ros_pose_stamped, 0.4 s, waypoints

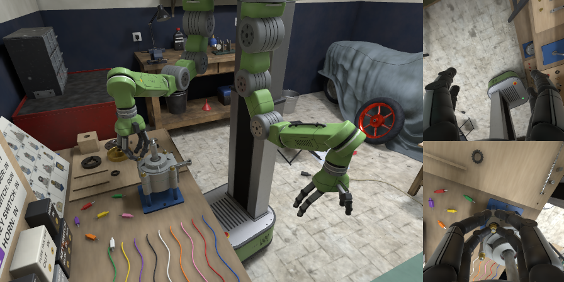R 529 93 163, 0 0 -100, -99 -17 0, 4, tips 19 -10 147, 18 10 146, -18 12 148, -18 -13 148. L 114 573 70, 0 0 -100, 85 -53 0, 126, tips 18 74 147, 18 -74 147, -18 -74 147, -18 74 147. Base. Camera 693 831 645, -47 -71 -52, -83 55 -1
right_pose: {position: {x: 0.5289, y: 0.0928, z: 0.1631}, orientation: {x: -0.764, y: 0.645, z: 0.001, w: 0.001}}
right_gripper: {position: 0.0036}
right_thumb: {thumb_x: 0.0186, thumb_y: -0.0100, thumb_z: 0.1468}
right_index: {index_x: 0.0184, index_y: 0.0096, index_z: 0.1462}
right_middle: {middle_x: -0.0184, middle_y: 0.0120, middle_z: 0.1477}
right_ring: {ring_x: -0.0184, ring_y: -0.0128, ring_z: 0.1481}
left_pose: {position: {x: 0.1142, y: 0.5732, z: 0.0697}, orientation: {x: -0.873, y: -0.487, z: -0.002, w: 0.001}}
left_gripper: {position: 0.1261}
left_thumb: {thumb_x: 0.0184, thumb_y: 0.0740, thumb_z: 0.1466}
left_index: {index_x: 0.0184, index_y: -0.0741, index_z: 0.1465}
left_middle: {middle_x: -0.0184, middle_y: -0.0741, middle_z: 0.1465}
left_ring: {ring_x: -0.0184, ring_y: 0.0741, ring_z: 0.1465}
base: {forward: 0.0000, left: 0.0000, turn_left: 0.000}

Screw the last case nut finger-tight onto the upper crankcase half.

right_pose: {position: {x: 0.5144, y: 0.0965, z: 0.1620}, orientation: {x: -0.426, y: 0.905, z: 0.003, w: -0.002}}
right_gripper: {position: 0.0038}
right_thumb: {thumb_x: 0.0185, thumb_y: -0.0099, thumb_z: 0.1463}
right_index: {index_x: 0.0184, index_y: 0.0099, index_z: 0.1463}
right_middle: {middle_x: -0.0184, middle_y: 0.0020, middle_z: 0.1437}
right_ring: {ring_x: -0.0184, ring_y: -0.0006, ring_z: 0.1429}
left_pose: {position: {x: 0.1141, y: 0.5728, z: 0.0700}, orientation: {x: -0.873, y: -0.487, z: -0.001, w: 0.000}}
base: {forward: 0.0000, left: -0.0001, turn_left: 0.000}
